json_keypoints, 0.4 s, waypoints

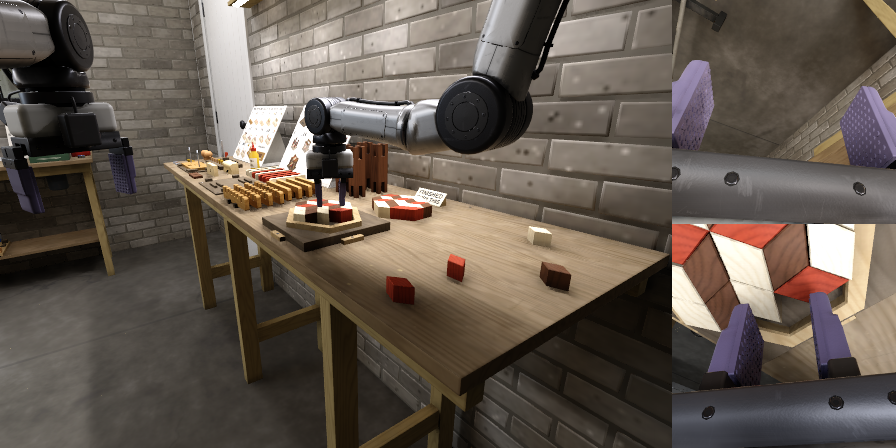R 456 -334 75, 1 0 -100, -80 -59 -1, 36. L 517 106 178, 0 0 -100, 0 -100 0, 94. Base. Camera 0 294 274, 55 -78 -31, -82 -57 -3
{"right": {"points": [455.6, -334.7, 195.2, 478.9, -317.6, 75.3, 433.5, -351.2, 75.0]}, "left": {"points": [517.4, 106.1, 298.5, 517.4, 49.1, 178.5, 517.4, 163.1, 178.5]}, "base": [0.0, 0.0, 0.000]}

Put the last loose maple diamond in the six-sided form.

{"right": {"points": [317.5, -388.1, 197.9, 341.3, -372.3, 78.0, 294.4, -403.7, 77.8]}, "left": {"points": [516.8, 105.9, 298.1, 516.8, 49.0, 178.1, 516.7, 163.0, 178.2]}, "base": [0.1, 0.0, 0.000]}
